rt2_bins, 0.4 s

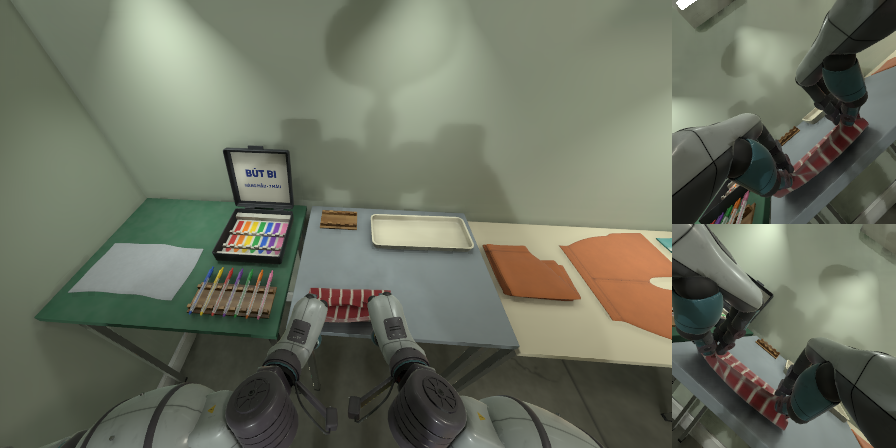R 468 -72 67, 48 0 -88, 86 17 47, 0, tips 21 48 154, 29 62 155, 6 59 154. L 457 74 64, 52 1 -86, -84 18 -51, 0, tips 21 -49 154, 30 -64 155, 6 -60 154. Base. Camera 198 6 643, 70 5 -71, 7 -100 0

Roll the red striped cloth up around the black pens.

0 128 128 128 128 128 128 255 128 128 128 128 128 128 128 128 128 128 128 128 128 128 128 255 128 128 128 128 128 128 128 128 128 128 128 128
